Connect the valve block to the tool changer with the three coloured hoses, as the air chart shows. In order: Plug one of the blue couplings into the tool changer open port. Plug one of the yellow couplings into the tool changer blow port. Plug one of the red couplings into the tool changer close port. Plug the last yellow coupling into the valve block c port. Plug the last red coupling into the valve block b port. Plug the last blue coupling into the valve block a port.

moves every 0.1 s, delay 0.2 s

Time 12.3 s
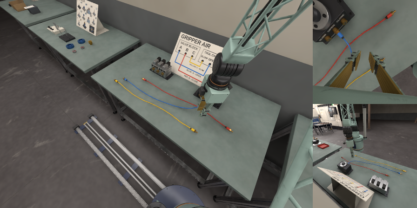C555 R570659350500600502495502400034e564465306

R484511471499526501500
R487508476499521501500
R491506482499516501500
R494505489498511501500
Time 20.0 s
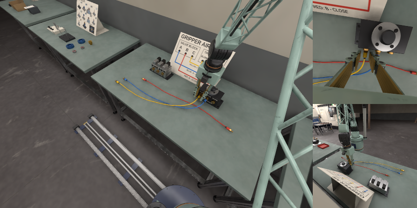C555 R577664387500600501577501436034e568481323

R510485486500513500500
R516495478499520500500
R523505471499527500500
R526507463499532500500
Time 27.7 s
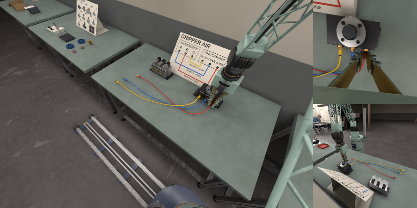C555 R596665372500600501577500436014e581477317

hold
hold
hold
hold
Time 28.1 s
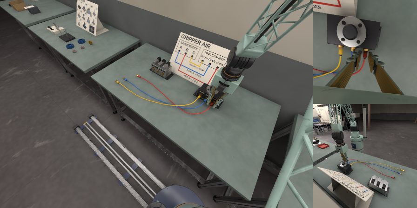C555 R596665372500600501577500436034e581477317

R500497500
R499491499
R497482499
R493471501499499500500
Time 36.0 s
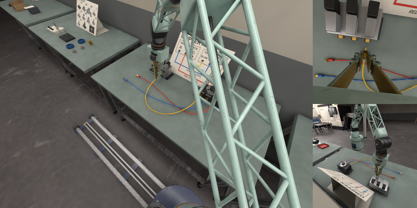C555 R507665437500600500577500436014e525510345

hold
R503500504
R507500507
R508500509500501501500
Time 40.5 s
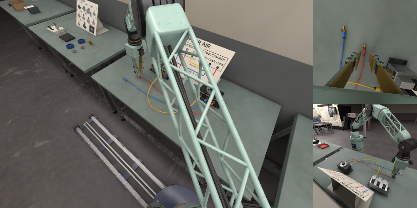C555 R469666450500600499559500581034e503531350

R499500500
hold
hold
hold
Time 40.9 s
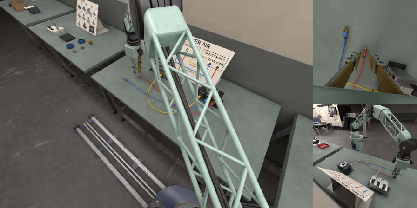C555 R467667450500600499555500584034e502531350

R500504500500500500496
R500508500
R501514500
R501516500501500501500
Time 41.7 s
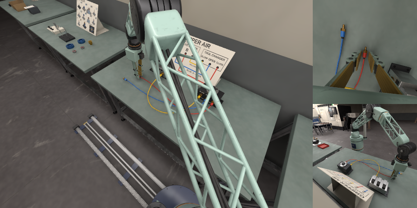C555 R468674450500600500555500584027e503534352

R500501500
hold
hold
hold
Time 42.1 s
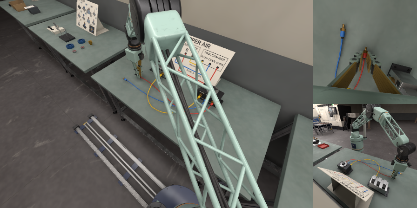C555 R468674450500600500555500584014e502534352

R500494500
R500486500500501500500
R502477499500504500500
R505474499500508500500
R510480498499516500500
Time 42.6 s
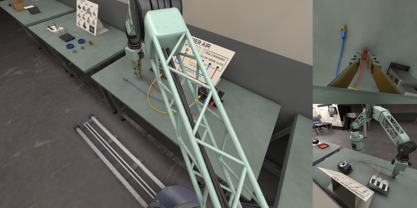C555 R468671450500600501556500583014e503533351

R514491497499523500500
R517499496499530500500
R520499494499534500500
R522499495499535500500
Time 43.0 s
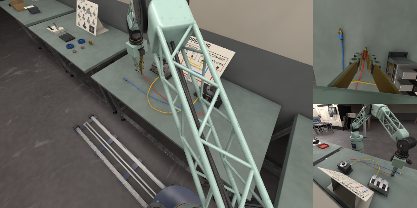C555 R472664449500600500575500566014e505526349

R522500495499535500500
R521500495499536499500
R521500494500536499500
R521500495500536499500
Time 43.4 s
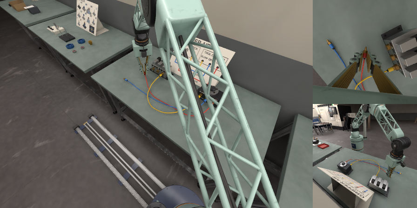C555 R481664447499600500598501519014e511522348

R521501494499535500500
R519500495499533500500
R518500497499530499500
R517500499499524499500
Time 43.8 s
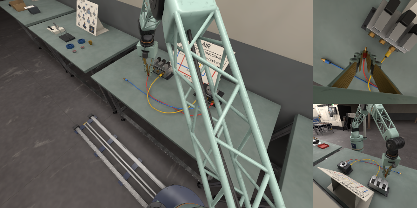C555 R490664445499600500594501467014e515518348

R516502502500518499500
R512501505500511500500
R508501506500506500500
R505501505
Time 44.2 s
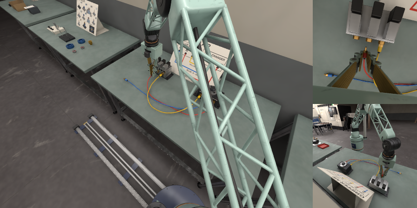C555 R497665445500600500579500438014e519517348

hold
hold
hold
hold
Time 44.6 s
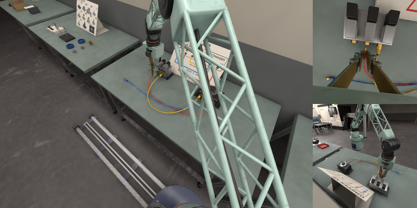C555 R499665446500600500577500436014e521518349

hold
R503500502
R506500505
R507500507
R506500507
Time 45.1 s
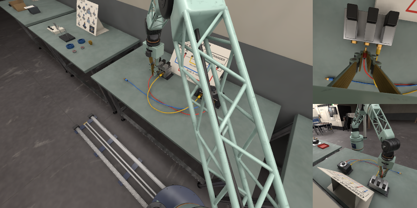C555 R499665447500600500577500436014e521518349

R506500507
R507500508
R507500509
R506500509
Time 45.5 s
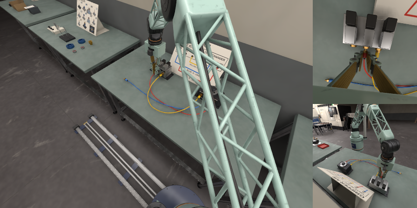C555 R502665450500600499577500436014e523520351

R506501508
hold
R501500502
R499500500502500499500
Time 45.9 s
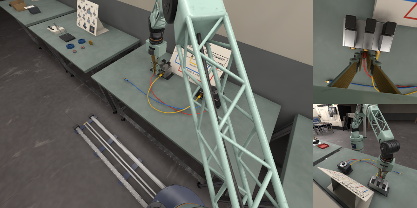C555 R503665451499600498577499436014e524522352

R499500499
R499500498
hold
hold
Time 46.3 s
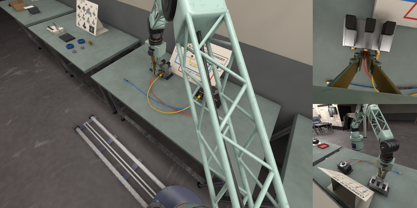C555 R502665451500600501577501436014e523520351

R500500500500500500500
hold
hold
hold
R499500500500500500520
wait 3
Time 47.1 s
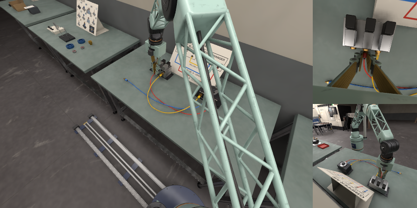C555 R502665451500600501577500436014e523520351

hold
hold
R500497499
R500491499
R498484498499499500500
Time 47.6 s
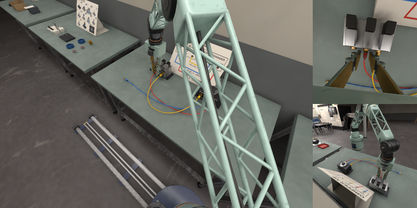C555 R502665451500600501577500436034e523520351

R495479498499497500500
R489481498500492500500
R480490497500484500500
R471501495500477500500
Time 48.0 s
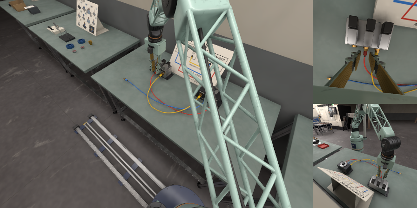C555 R501659450500600500578500437034e523517349

R463508494499471499500
R457508492500467499500
R455509492500465500500
R456508492500465501500
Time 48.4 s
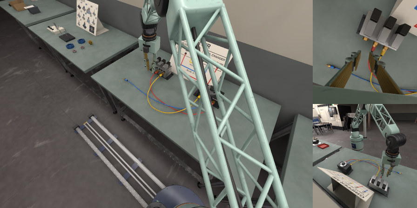C555 R490657448500600500593500464034e516517347

R456508493500465501500
R455509492500466501500
R455509492500466501500
R457508493500466501500
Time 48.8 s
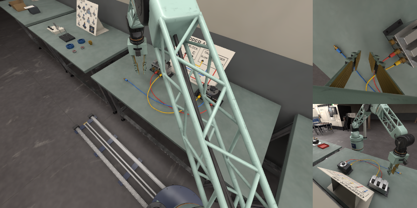C555 R471661445500600500599500515034e505521346

R459508493500468501500
R464508493501472501500
R470506494501477501500
R478503496500483501500
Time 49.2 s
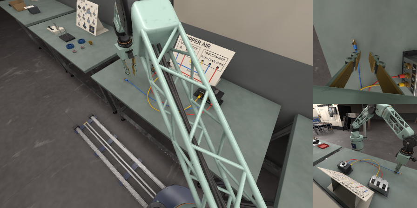C555 R453664442500600499580500561034e494527345

R486502498500489501500
R492503499500494501500
hold
hold
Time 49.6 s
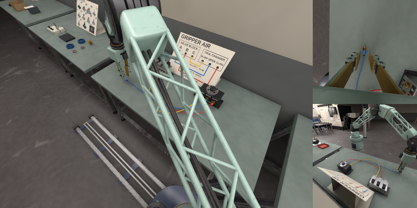C555 R443666440500600500560500580034e489530344

hold
hold
hold
R500504500500500500496
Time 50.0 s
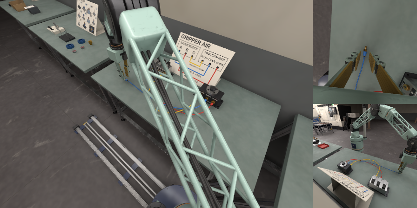C555 R442667440500600500559500581034e488530344

R500509500
R501515500
R501517500500501500500
R501514500
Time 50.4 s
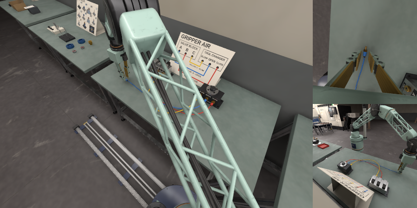C555 R442669439500600500559500581030e488531344

R500509500500501500470
hold
hold
hold
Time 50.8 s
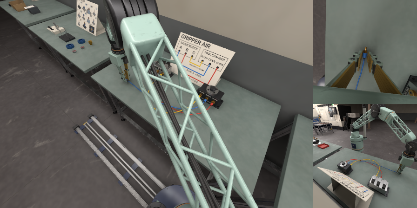C555 R443674440500600500560500580015e488534346

hold
hold
R500494500
R501487500
R503477501500503500500
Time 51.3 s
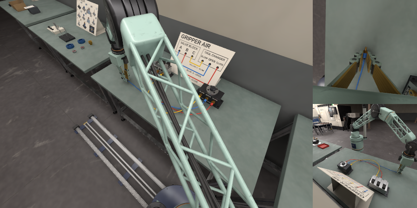C555 R443674439500600500560500580014e488534346

R507474502500508500500
R515480503500515500500
R521491505500522500500
R527498508499529500500
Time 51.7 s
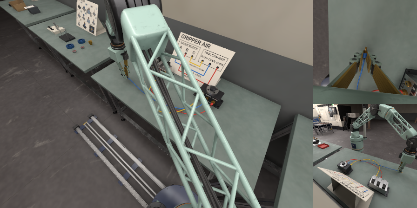C555 R445665440500600501566500575014e489529344

R531499508499533500500
R534501509499534499500
R533501508500534499500
R533501509500534499500
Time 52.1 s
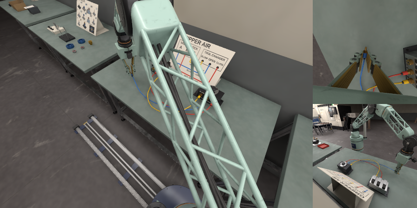C555 R457664443500600500592500540014e496526345

R533500508500534500500
R533500509500534500500
R533500508500534499500
R531500508500532499500
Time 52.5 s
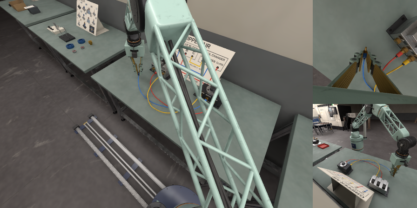C555 R471664447500600500600500491014e504525348

R528500508500529499500
R525500509500524499500
R522501510500518499500
R516502510500511500500
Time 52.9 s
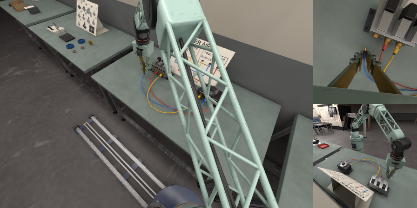C555 R483664450500600500585500448014e511524350

R510502508
R505500505501501499500
hold
hold
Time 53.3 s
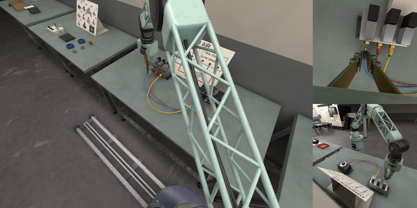C555 R489665454500600499577500437014e515527352

hold
R503500502500501501500
R505500505
R507501507
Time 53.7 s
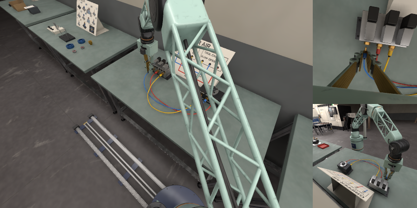C555 R489665454501600500577500436014e515527352

R506501508
R506500508
R507500509
R507500508
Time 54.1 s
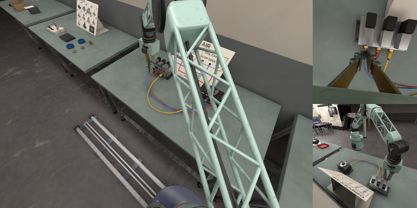C555 R492665457500600499577500436014e517529354

R506500509
hold
hold
R501500502
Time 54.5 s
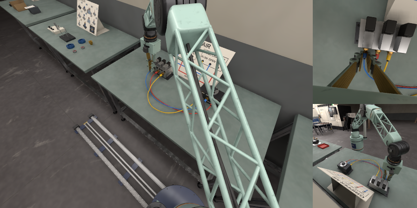C555 R494665459499600499576500435014e518531355

R499500500
R499500499
R499500498
hold
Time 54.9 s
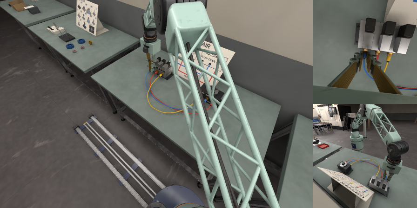C555 R493665458499600500577501436014e518530355

hold
R500500500500500500500
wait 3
R499500500500500500520
hold
hold
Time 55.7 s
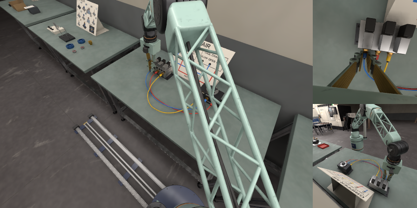C555 R493665458500600501577501436014e518530354

hold
hold
hold
R500498499
R500492499
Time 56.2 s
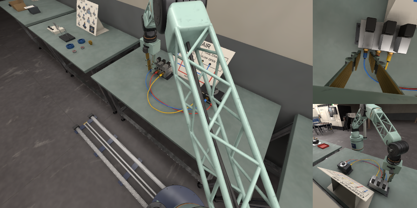C555 R493665458500600501577501436034e518530354

R498483498
R496470496
R493461491499500500540
R488458485499500500540
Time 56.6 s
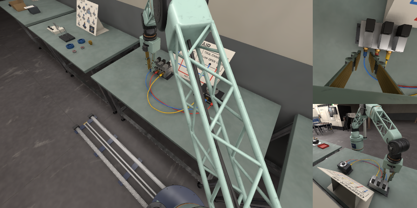C555 R493660458499600501577501436034e518527353

R485463482499500499540
R485469483499500499539
R489476487
R493485492
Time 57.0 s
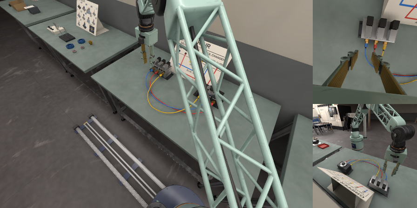C555 R488644452500600501577501436063e516515346

R496492495
hold
R500499499
hold
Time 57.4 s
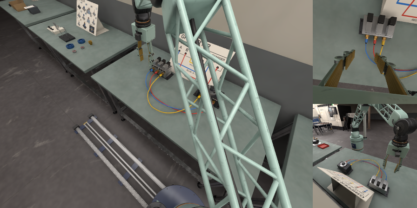C555 R485638448500600501577500436080e515510342

hold
hold
hold
hold
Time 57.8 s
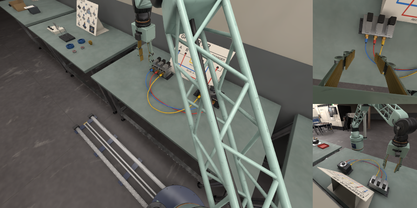C555 R485638448500600500577500436080e515510342

hold
hold
hold
hold
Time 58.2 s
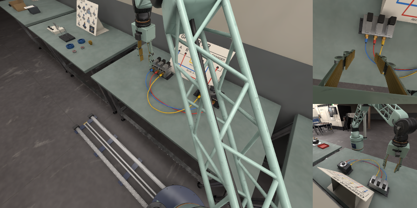C555 R485638448500600500577500436080e515510342

done
